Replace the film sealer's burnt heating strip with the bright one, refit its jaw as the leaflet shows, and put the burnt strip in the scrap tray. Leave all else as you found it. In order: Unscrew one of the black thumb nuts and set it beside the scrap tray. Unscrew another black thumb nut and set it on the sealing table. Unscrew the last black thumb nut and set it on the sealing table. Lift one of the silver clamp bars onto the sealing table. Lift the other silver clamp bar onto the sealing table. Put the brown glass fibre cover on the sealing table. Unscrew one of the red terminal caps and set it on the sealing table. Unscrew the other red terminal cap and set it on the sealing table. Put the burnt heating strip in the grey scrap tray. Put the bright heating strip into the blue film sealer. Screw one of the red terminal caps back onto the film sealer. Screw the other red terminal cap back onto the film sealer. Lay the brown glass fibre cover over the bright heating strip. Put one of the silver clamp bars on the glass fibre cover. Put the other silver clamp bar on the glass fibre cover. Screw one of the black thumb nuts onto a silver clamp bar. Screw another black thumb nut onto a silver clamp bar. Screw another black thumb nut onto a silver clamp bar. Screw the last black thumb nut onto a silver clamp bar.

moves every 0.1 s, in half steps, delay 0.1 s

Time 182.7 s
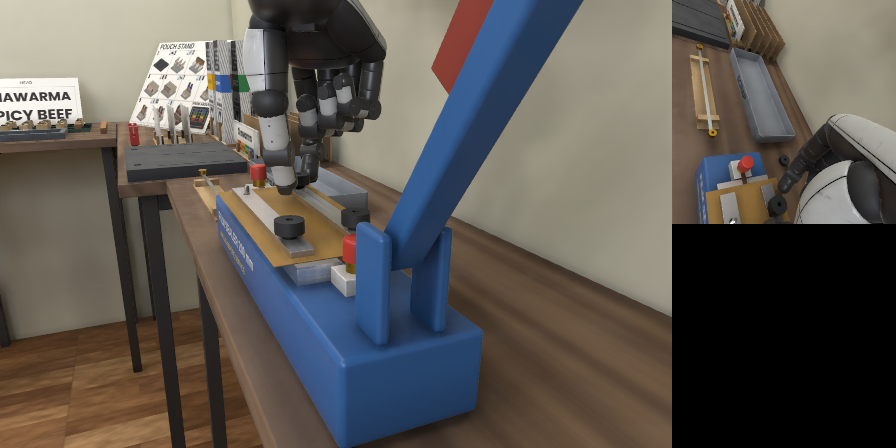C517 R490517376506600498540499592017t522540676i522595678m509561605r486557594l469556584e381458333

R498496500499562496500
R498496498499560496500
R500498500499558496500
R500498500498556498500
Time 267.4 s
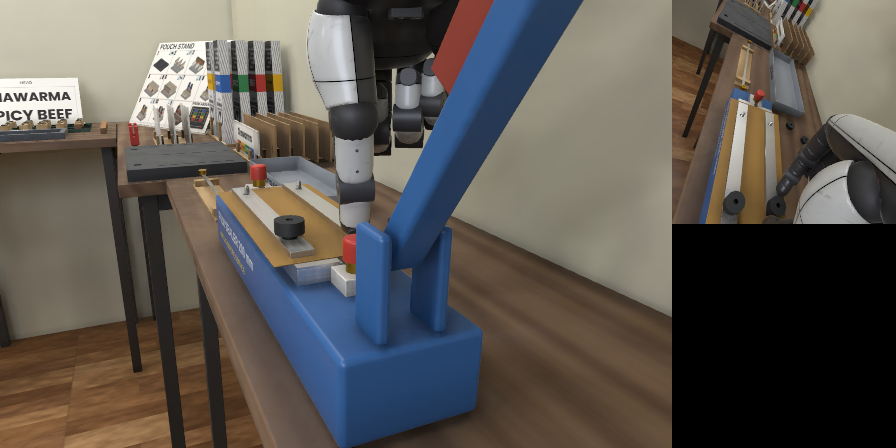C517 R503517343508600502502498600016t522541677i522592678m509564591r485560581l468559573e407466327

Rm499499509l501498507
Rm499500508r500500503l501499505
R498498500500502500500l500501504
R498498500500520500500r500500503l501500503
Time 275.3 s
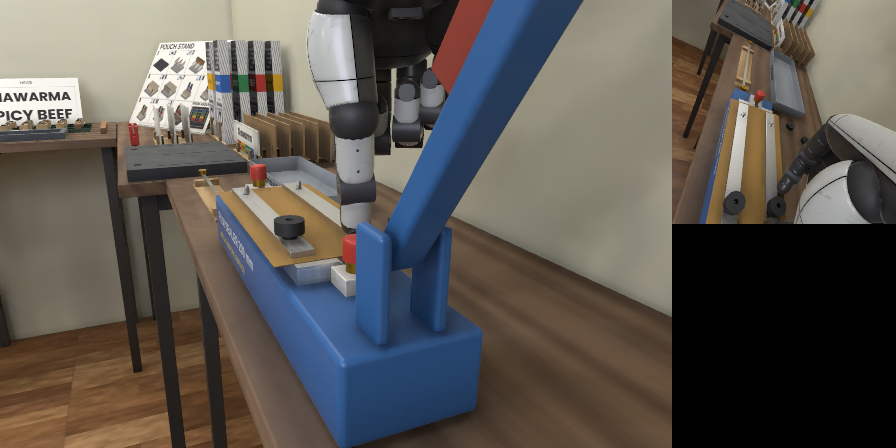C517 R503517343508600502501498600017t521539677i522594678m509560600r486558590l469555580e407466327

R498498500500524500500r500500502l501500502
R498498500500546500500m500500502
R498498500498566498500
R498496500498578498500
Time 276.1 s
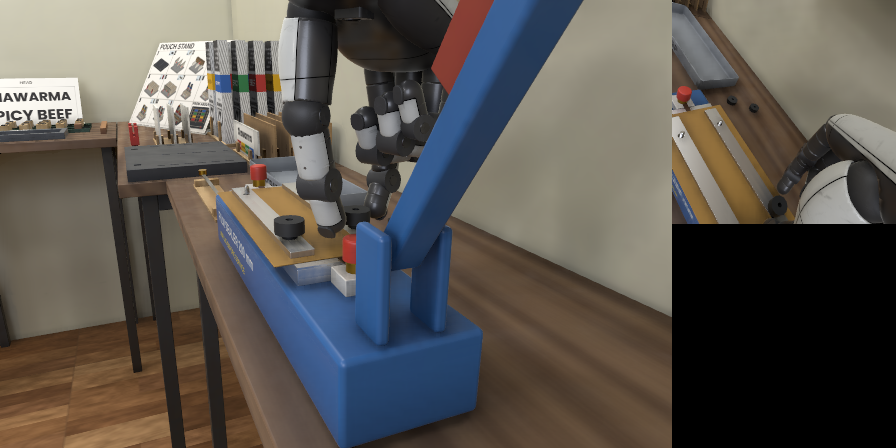C517 R503517344505600496570499572017t521539677i522594678m509562605r486557594l470555585e384459331

R498498500499560496500
R498498500499558496500
R498498500498556498500
R498498500498556500500
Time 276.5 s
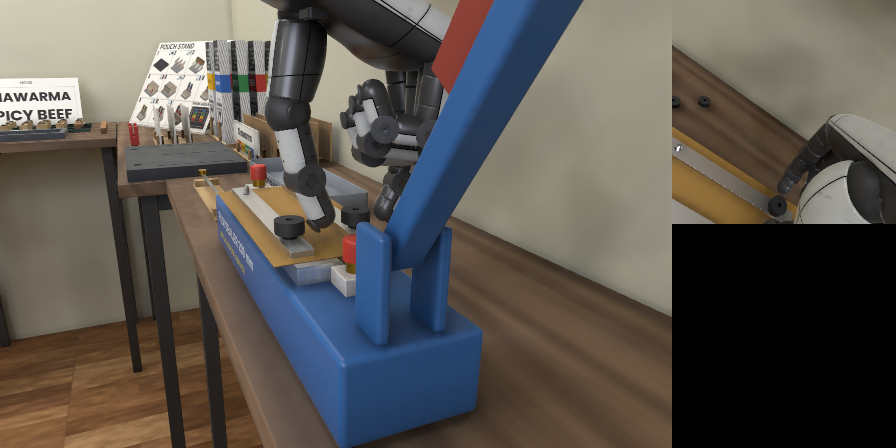C517 R503517345503600494594499533017t521539677i522594678m509562605r486557594l470555585e372458332

R500498502496554499500
R500498502496554499500
R500498500498558500500
R502498500498560498500
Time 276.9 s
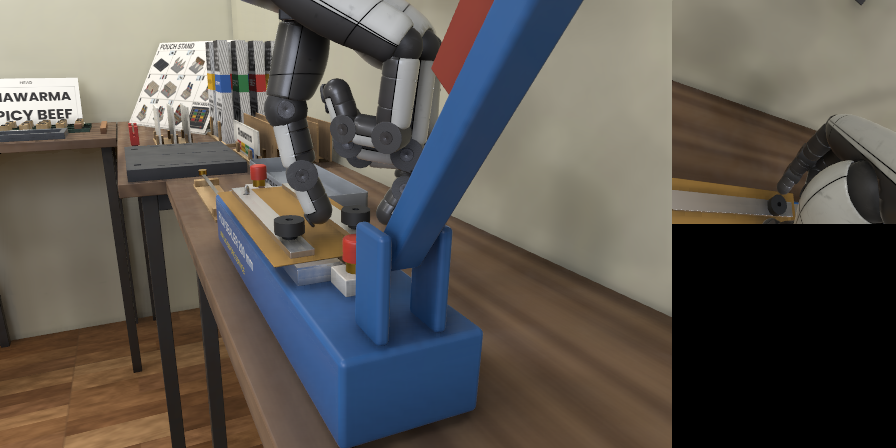C517 R503517346500600493600499492017t521539677i522594678m509562605r486557594l470555585e369458332

R502498500496562499500
R500500500496572501500
R500500500498588502500
R500498500498582502500
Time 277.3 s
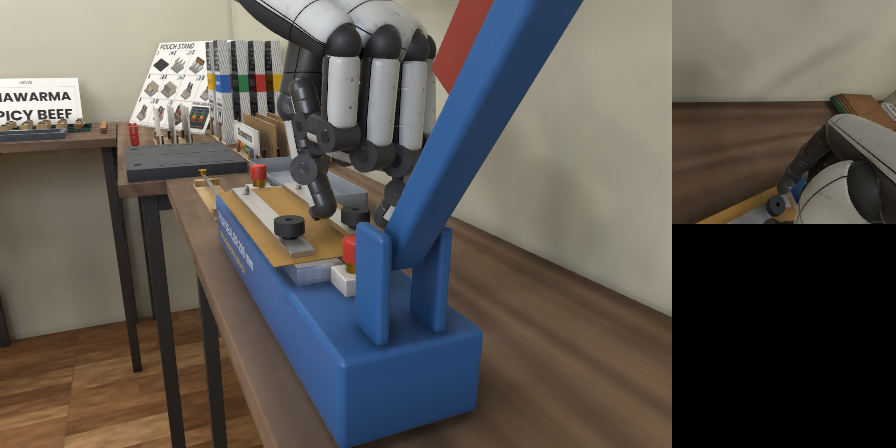C517 R504517346498600494584499446017t521539677i522594678m509562605r486557594l470555585e374458333

R500498500498564502500
R500500500498538502500
hold
R500500500
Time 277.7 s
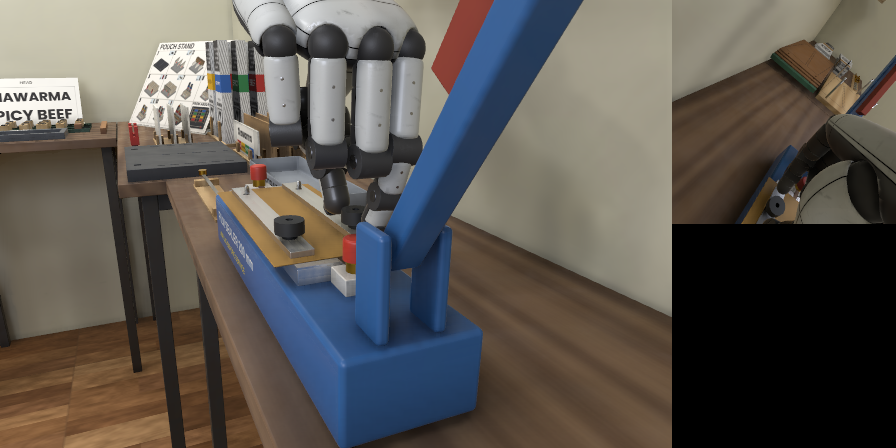C517 R506517346496600495549498413017t521539677i522594678m509562605r486557594l470555585e385459337

hold
R500498500500500502500t500501500i499499500
Rt500505500i500495500
Rt500505500
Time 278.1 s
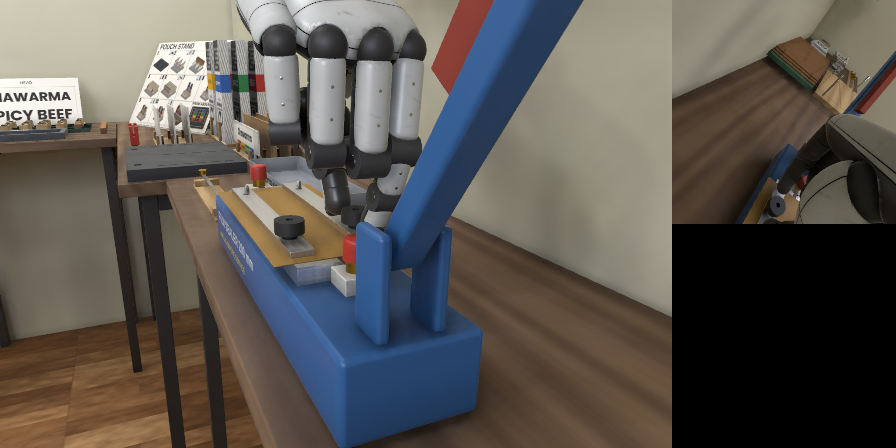C517 R506517346494600495549498413017t521539677i522594678m509562605r486557594l470555585e387459338

Rt500505500i500494500
Rt500504500i500494500
Rt500504500i501494500
Rt500501499i500498499
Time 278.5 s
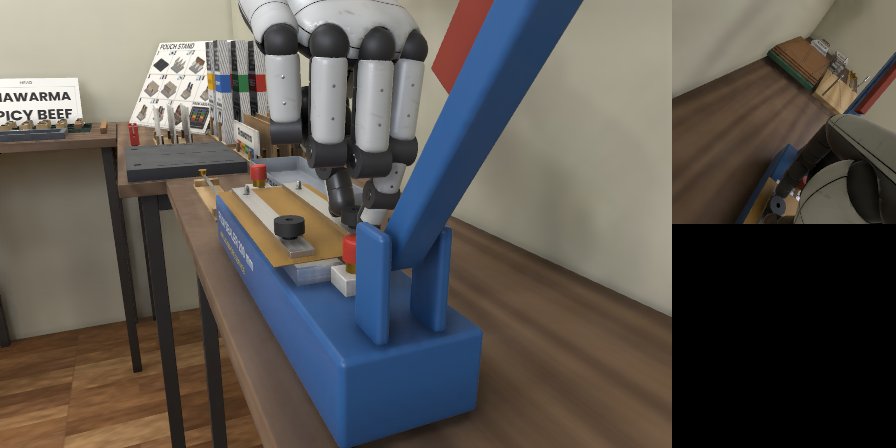C517 R506517346494600495549498413008t521545677i522587679m509562605r486557594l470555585e387459338

Rt501504498i501495498m500500499r500500499l500500499
R498500500t501508497i501491497m500499495r500500496l500500496
Rt501510498i502490497l501500496
Rm500500495r500500496l501501496
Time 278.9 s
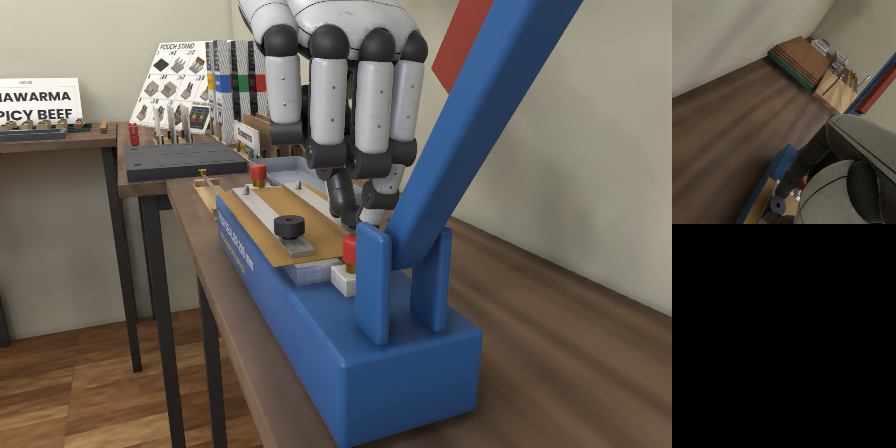C517 R506517346494600495549498413006t522546676i522586678m509562602r486557591l470555582e387459338

R498498500500486500500m500500495r500500496l501501496
R498498500500464500500r500500496
R498500498500438500500i501490497m500500496r500501496l500501497
R498500498502416498500m500500496r500501496l500501497
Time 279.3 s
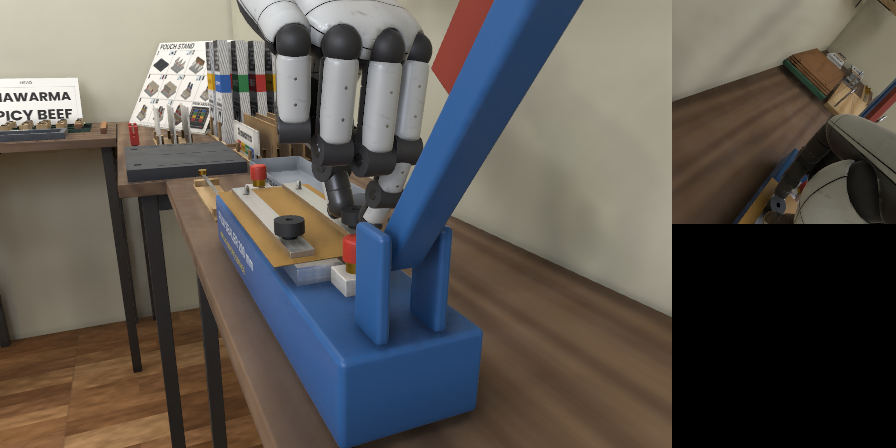C517 R505517346494600493564498423005t522547676i523586678m509562597r486557586l470556577e384459336

R498498500502416498500
R496498499503426496500m500500496r499501496l500501497
R496500499503432496500
R498500500503440496500m500501497r499502498l500501498
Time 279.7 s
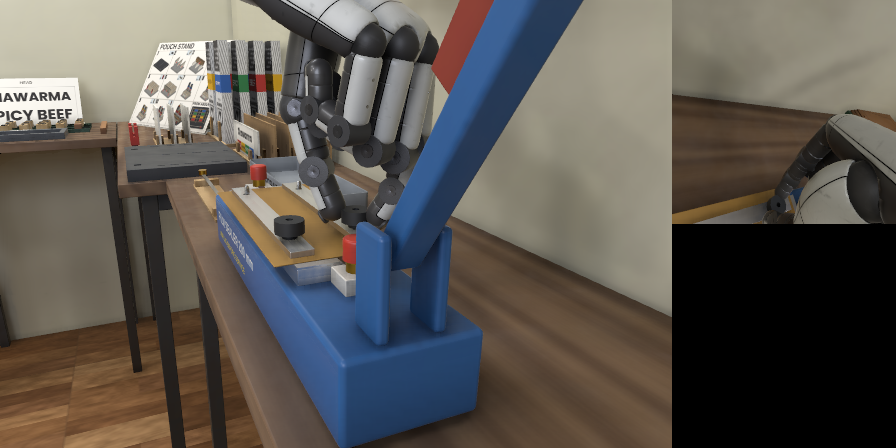C517 R504517346498600491596499473005t523548676i522586678m509562592r486559581l470558574e371458332

R498500500502444498500
R498500500502444498500m500502498r500502499l500501499
R498500500502444498500
R498498500502444498500
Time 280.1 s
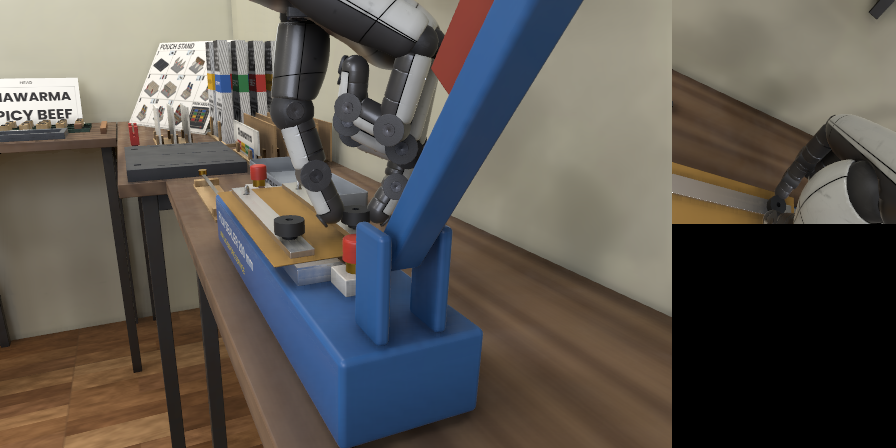C517 R503517345503600491599499516006t523548676i522586678m509564589r486560580l469559572e370458332

R498500500504444501500
R498500500504444501500
R498500500502440500500t499507498
R498500500502434500500
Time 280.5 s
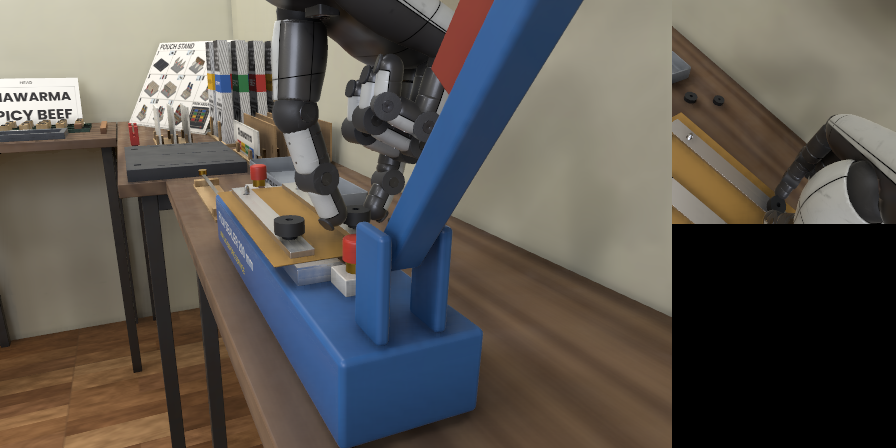C517 R503517345506600494583498556006t523548676i522586678m509564589r486561580l469559572e375458332

R500500500502432502500
R500500500502426502500
R500500500501420504500
R500500498501424504500
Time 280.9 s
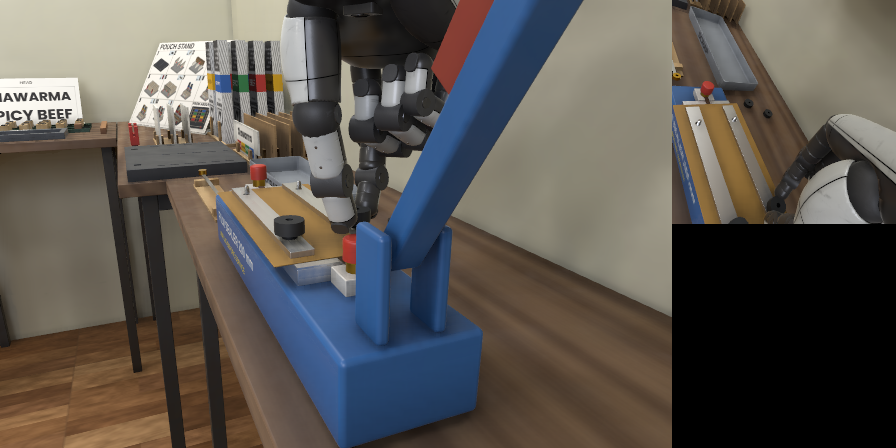C517 R503517344510600497543498590006t522547676i522585678m509564589r486561580l469559572e389460330

R500500498501436504500
R498500500501454504500
R498500500501478504500
hold
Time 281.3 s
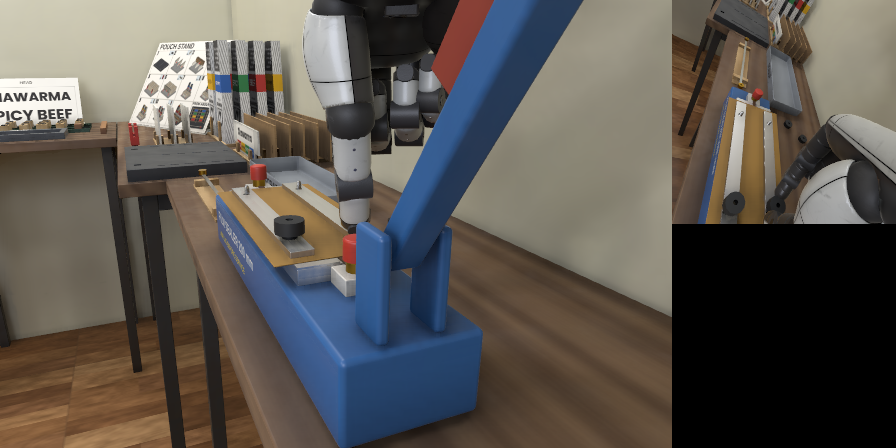C517 R503517343509600502502498600006t522547676i522585678m509564589r486561580l469559572e406465327

hold
R498500500500500502500
hold
Rt499505499i501494499
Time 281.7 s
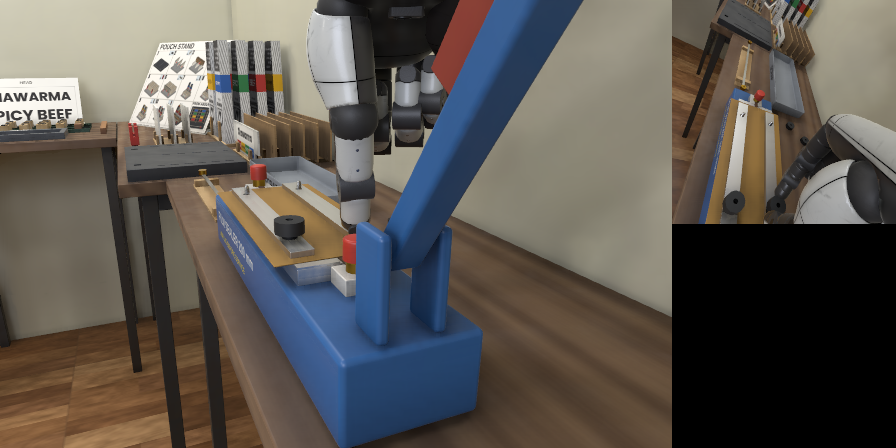C517 R503517343508600502501498600006t522547676i522585678m509564589r486561580l469559572e407466327

Rt500501500i500499500
Rt500499500i500501500
Rt500499500i500501500
Rt500498500i500502500
Rt500497500i499502500
Rt500494500i499506500m500498504r500499502l501498503
Rm500499506r500495505l500498505
Rm499499511r500497508l501498508
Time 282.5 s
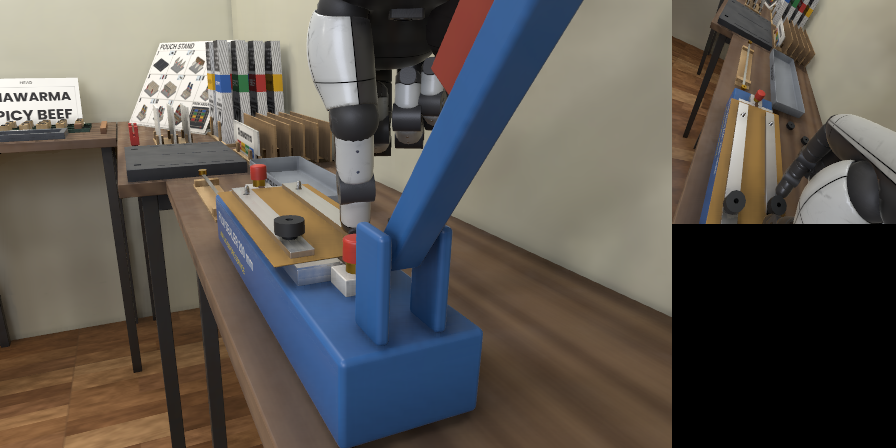C517 R503517343508600502502498600013t522542677i522590678m510563590r486560580l469559573e408466327

Rt499499500m499499509r500499505l501498507
Rm500501506r500500503l500500504
Rm500500503r500500503l500500502
Rm500500503l501500503
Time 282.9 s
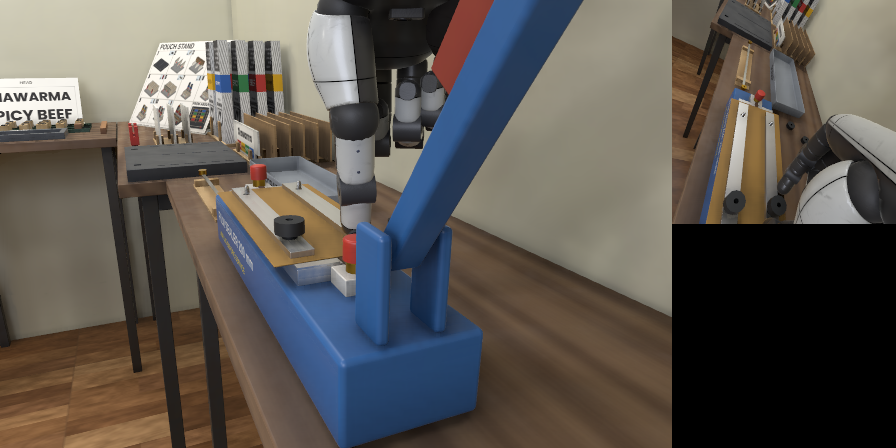C517 R503517343508600502502498600017t521539677i521594678m509562601r486557588l469556581e408466327

R498496500m500500503r500500503l501500502
R498496500500508500500m500500503r500500503l501500502
R498498500500526500500r500500503l500499501
R496498499500548500500
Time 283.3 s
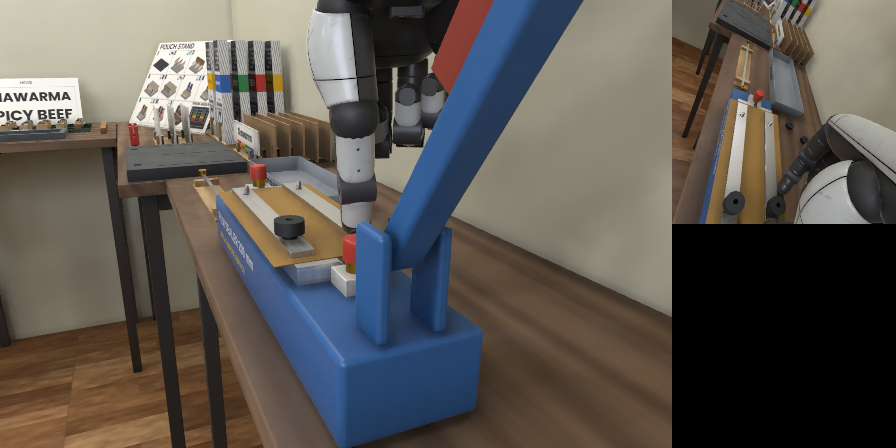C517 R503517343507600502504498600017t521539677i521594678m509562604r486557592l470556584e407466327

R496498499498568498500
R498496500499578496500
R498496502501578496500
R498496502501572496500
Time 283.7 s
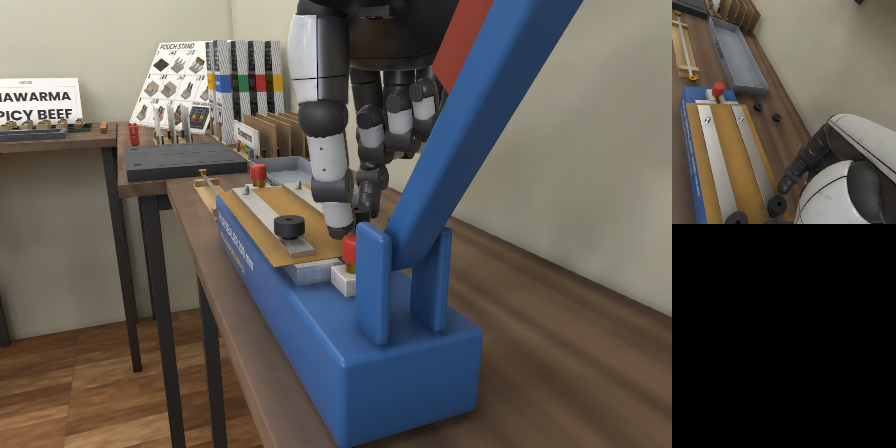C517 R503517343506600497548499588017t521539677i521594678m509562605r486557594l469555584e392460329

R498498500499570496500
R498498500499564496500
R498498502499560496500
R498498502498558498500
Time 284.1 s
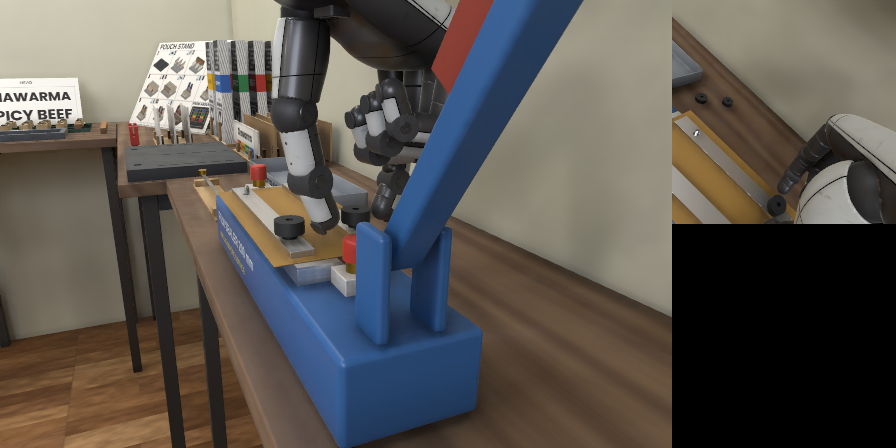C517 R503517344504600495585499552017t521539677i521594678m509562605r486557594l469555584e377458332

R498498502498556498500
R498498500496556497500
R500498500496554499500
R500498502498554500500
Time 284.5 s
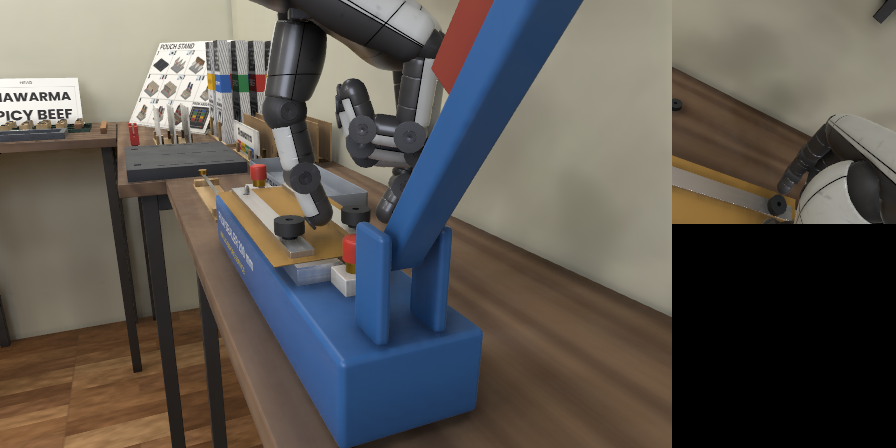C517 R503517345502600493599499511017t521539677i521594678m509562605r486557594l469555584e369458332

R500498502498558500500
R500498500498562500500
R502498500498566500500
R500500500496576501500
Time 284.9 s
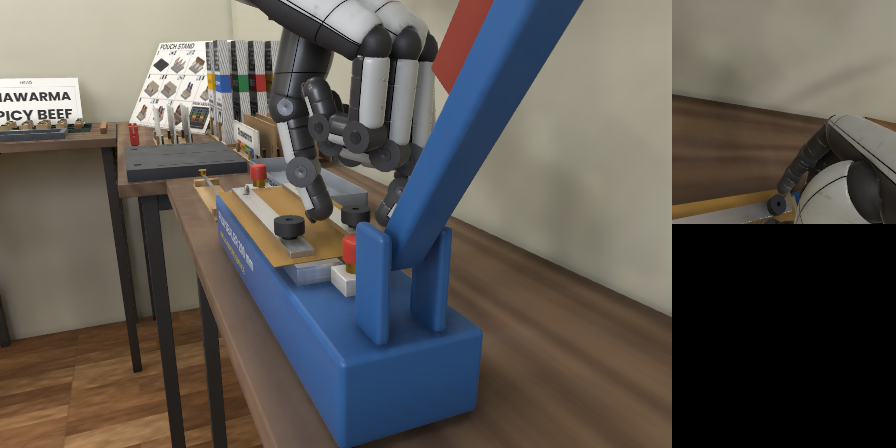C517 R504517346499600493595499468017t521539677i521594678m509562605r486557594l469555584e370458332

R500500500496588501500
R502500502498580502500
R502500502498558502500
R500500502497532504500
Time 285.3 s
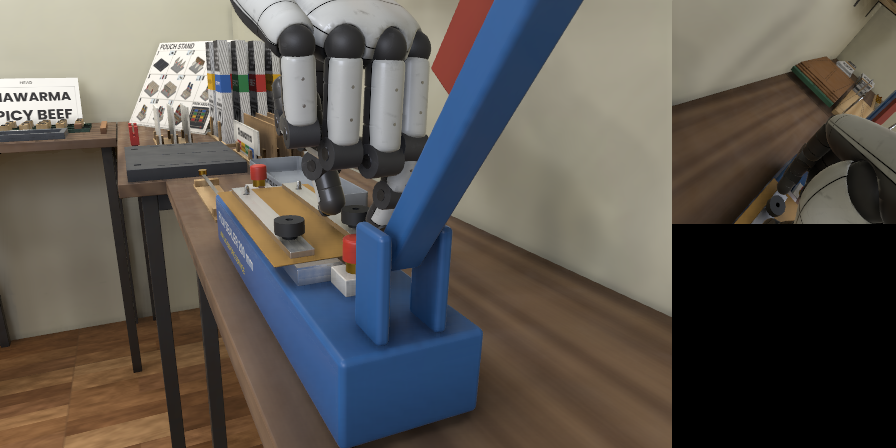C517 R505517346496600495560498420017t521539677i521594678m509562605r486557594l469555584e382459336

hold
hold
hold
Rt500505500i500494500
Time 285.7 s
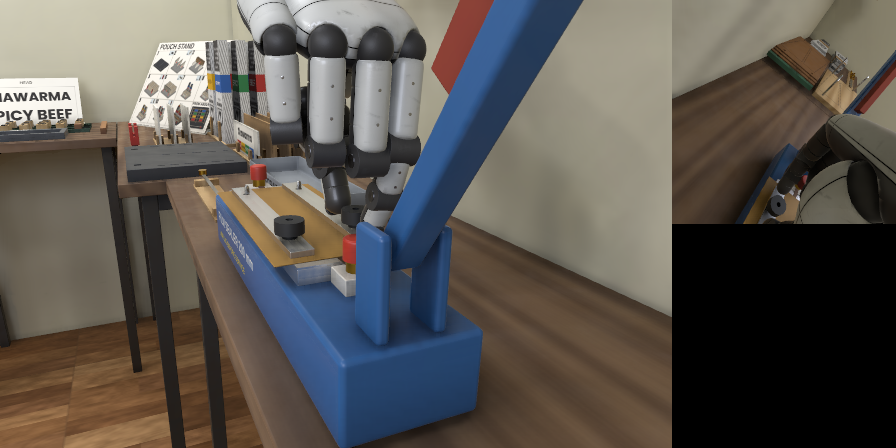C517 R506517346494600495549498413017t521539677i521594678m509562605r486557594l469555584e387459338

hold
Rt500505500i500493500
Rt500504500i501493500
Rt500504500i500498499
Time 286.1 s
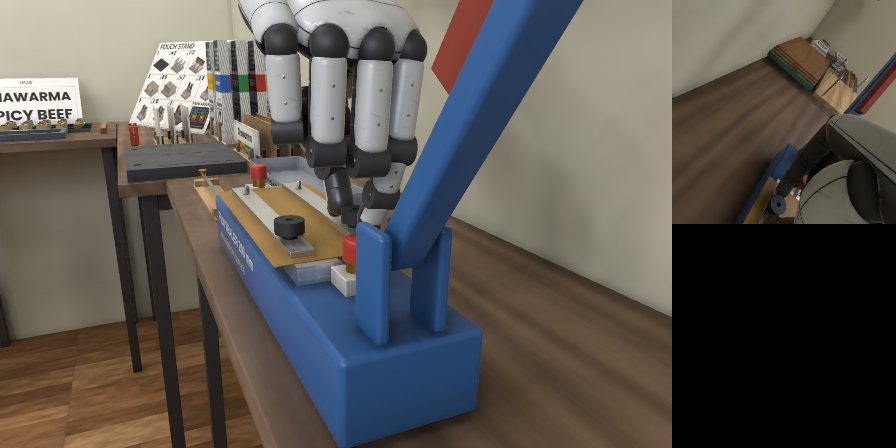C517 R506517346494600494549498413010t521544677i522589679m509562605r486557594l469555584e387459338

R498500500t500504500
R498500500500492500500t500502499i501493498
R498500500500472500500t501505498i502488498m500500497r500501497l501501498
R498500498500446500500t501509497i503485496m500499495r500500496l501501496
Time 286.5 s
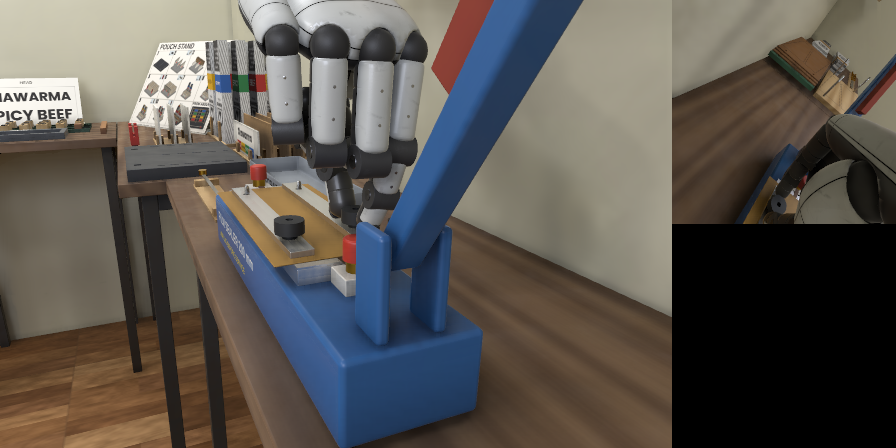C517 R506517346494600494551498414007t521547677i522588678m509562606r486557594l469555584e386459338

R498498498502422500500i502486496r500500496l501501496
R498498500502414498500m500500495r500500496l501501496
R498498500503420496500i501488497m500500495r500500496l501501497
R496498499503432496500t499509498m500500496r500501496l500501497
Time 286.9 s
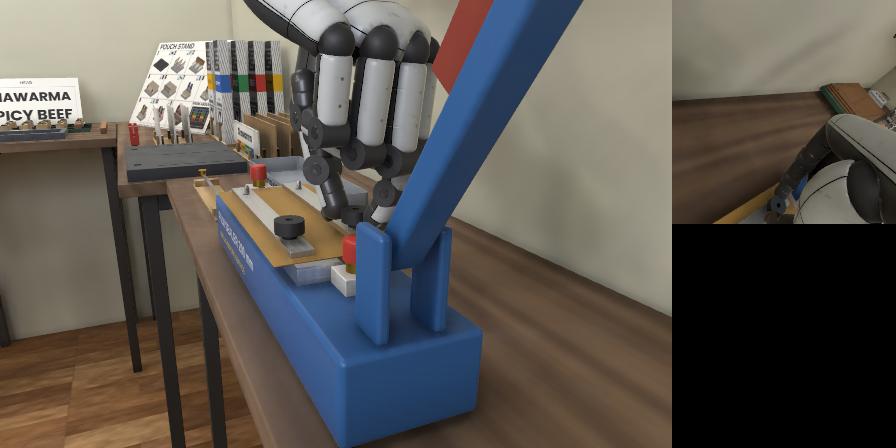C517 R505517346495600492583499444005t523547676i522585678m509561601r486557589l470556580e375458333

R496498499503438496500m500500496r500501496l500501497
R498500500502442498500m500500496r500501496l500501497
R498500500502444498500m500500496r500501496l500501497
R498500500502446498500m500500496l500501497
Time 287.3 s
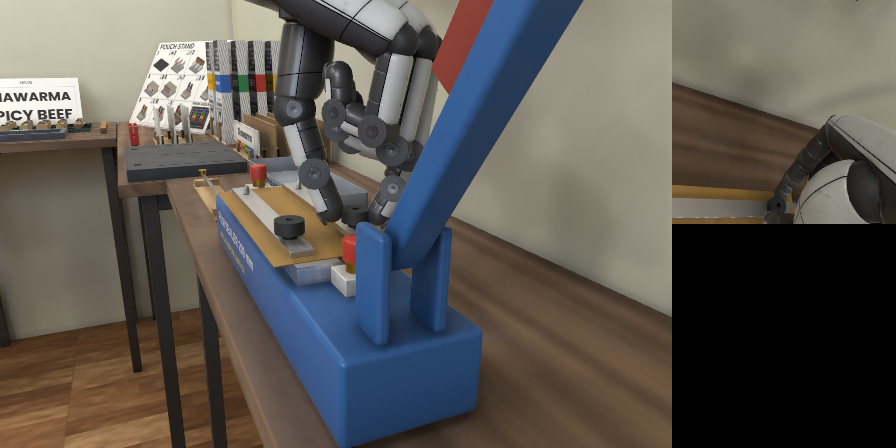C517 R504517346501600491600499497005t523547676i522585679m509562594r486558583l470558575e369458332

R498500498504444499500t499509497i502488496m500501497r499502498
R498500498504444501500
R498500498502444500500m500502498r499502499
R498500500502442500500
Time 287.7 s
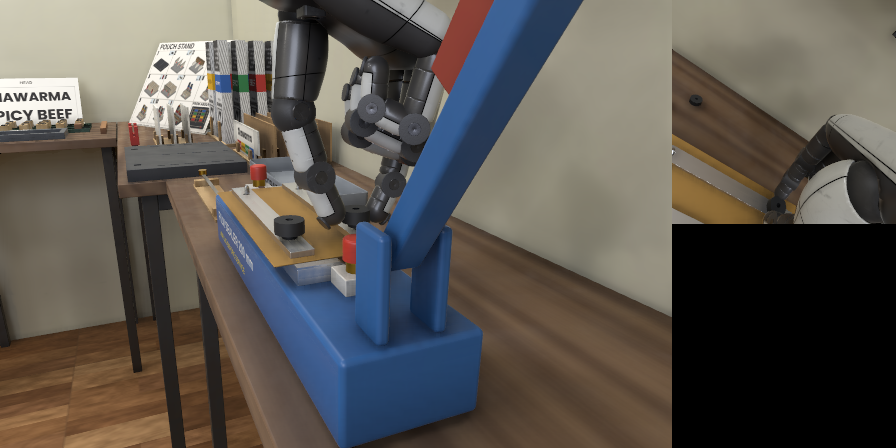C517 R503517345504600492593499538006t522547676i522585679m510563590r486560580l469559573e373458332

R498500500502436500500
R498500500502430500500
R498500498502428502500
R498500498501422504500
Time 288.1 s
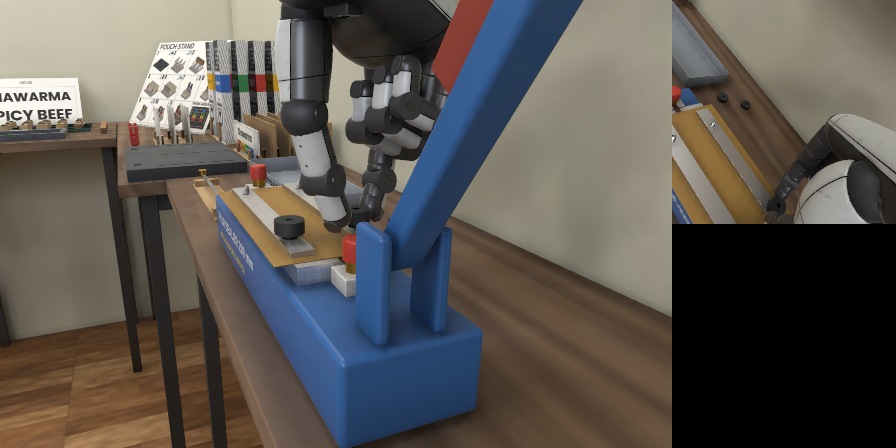C517 R503517344508600495565498576006t522547676i522585678m510564589r485561580l469559573e384459331

R498498498501422504500
R500500498503430505500
R500500498501446504500
R500500498501470504500
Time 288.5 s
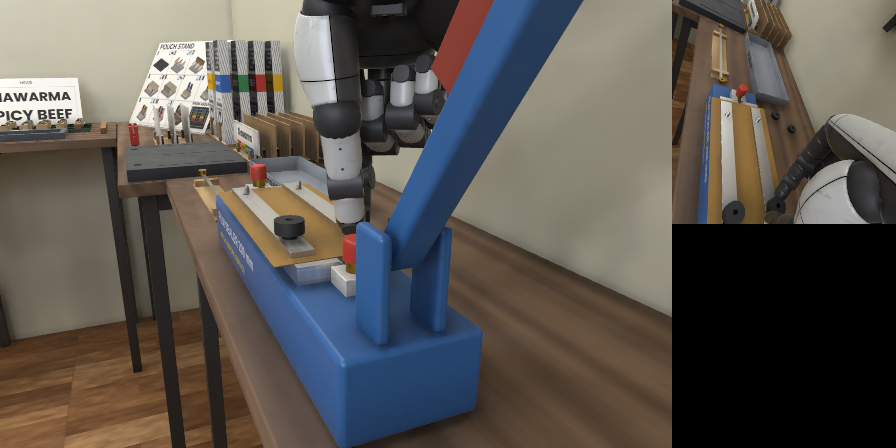C517 R503517343510600500515498599006t522547676i522584678m510564589r485561580l469559573e402463327

hold
hold
hold
Rt499505499i501494499
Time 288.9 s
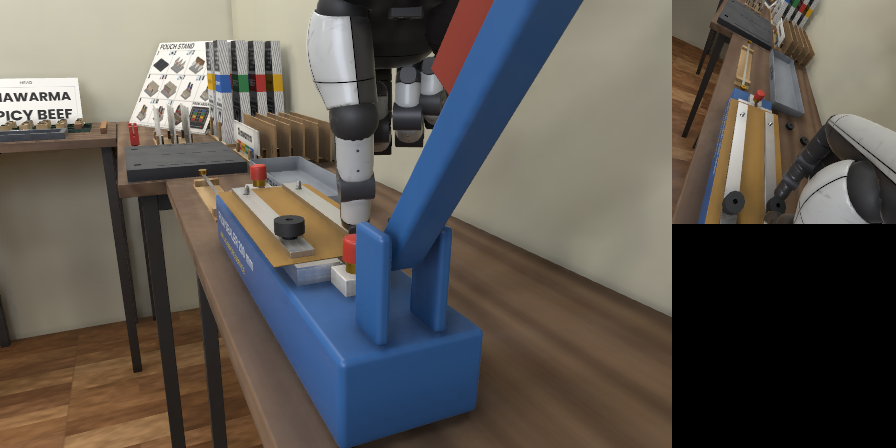C517 R503517343508600502502498600006t523547676i522584678m510564589r485561580l469559573e407466327

Rt501500500i500499500
Rt500499500i500501500
Rt500498500i500501500
Rt500498500i500502500
Rt500497500i500502499
Rt499494500i499509499m500498506r500499502l501498503
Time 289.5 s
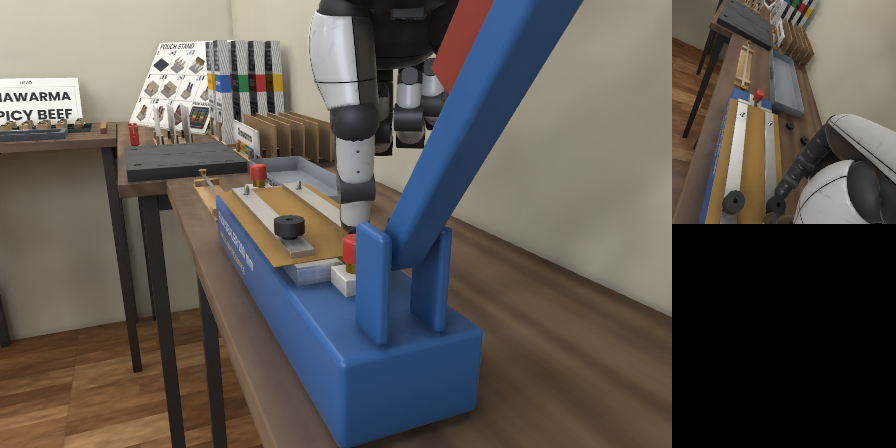C517 R504517343507600502502498600010t523544676i522587679m510564589r485561580l469559573e408466327

Rt499496500i499508499m500499505r500497509l501496505
Rt499497500i499504500m499499510r500499507l500499506
Rm499500506r500499503l500499504
Rm499501506r500500503
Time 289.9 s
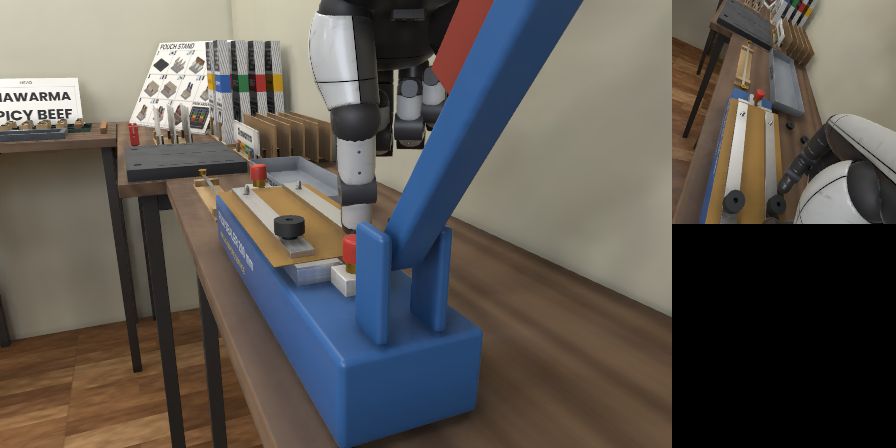C517 R504517343507600502502498600018t522540676i521595678m509563596r486558587l469556578e408466327

R496496499m500500503l500500502
R496496499498510498500m500500503r500500503l501500502
R498496500498530498500m500500503r500500503l501500502
R498498502500552500500m500500503r500500503l501500502
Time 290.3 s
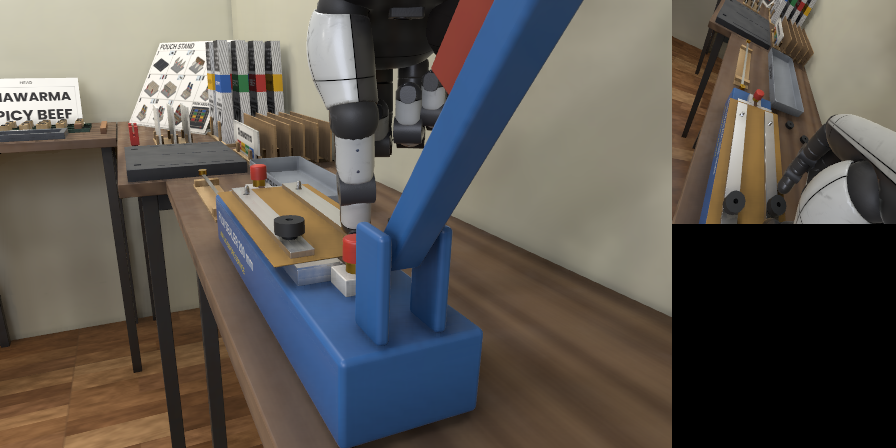C517 R503517343508600501505498600018t522539676i521595678m509562602r486558590l469556581e406465327

R498498502500570500500m500500503r500499502l500500503
R496498499500578498500r500499502
R496496499501578496500
R496496499499574496500
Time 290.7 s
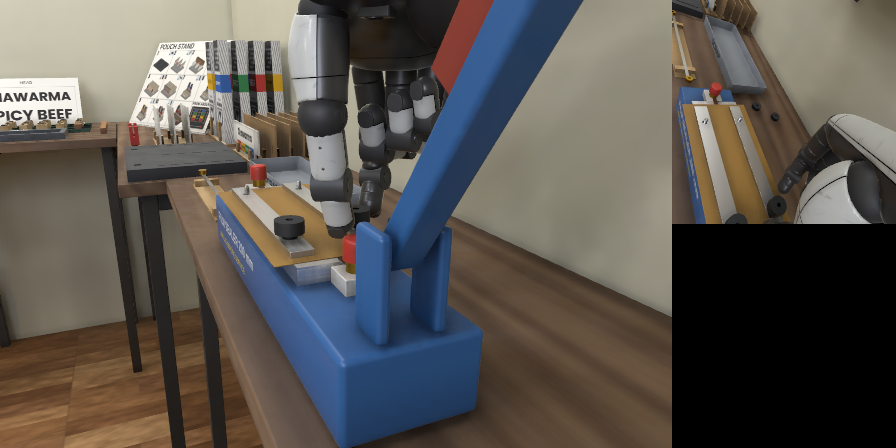C517 R503517344506600497550500587018t522539676i521595678m509562605r486557593l469556584e392460329

R498496502499570496500
R498496502499564496500
R498496500499558496500
R498496500499556496500
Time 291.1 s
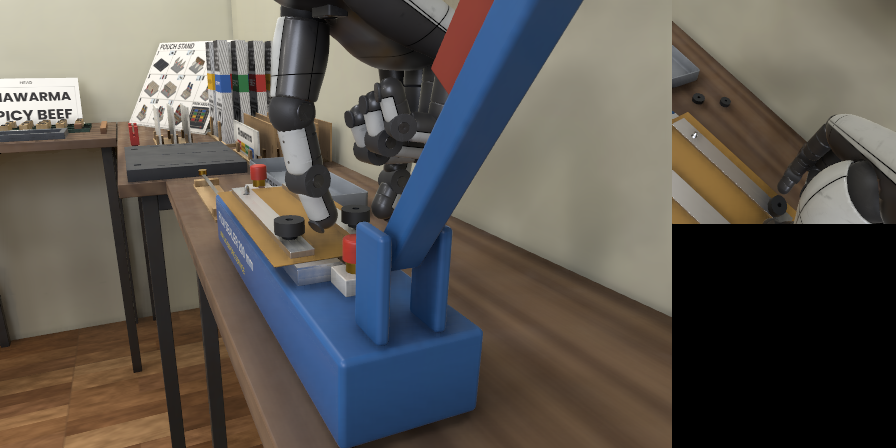C517 R503517345504600495587500550018t522539676i521595678m509562605r486557594l469556584e377458332

R498498502496554497500
R498500502496556499500
R500500502498556500500
R500498502498554498500
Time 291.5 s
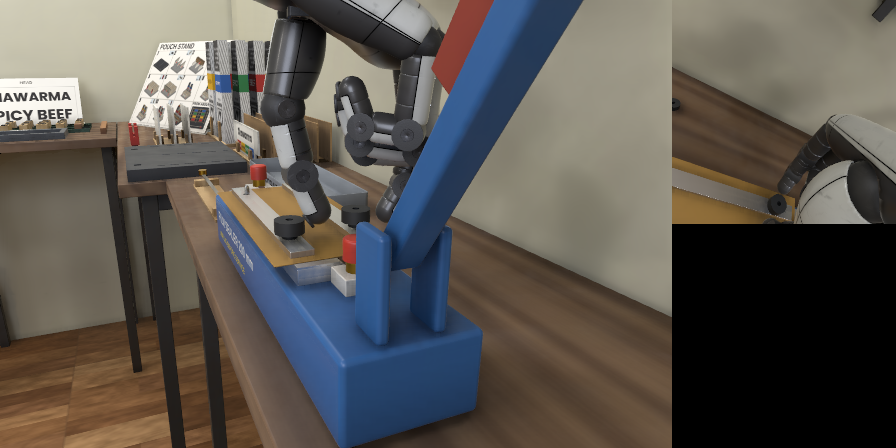C517 R503517345501600493600499509018t522539676i521595678m509562605r486557594l469556584e369458332

R500498502498558500500
R502496502498564500500
R502498500496568499500
R500500500496580501500
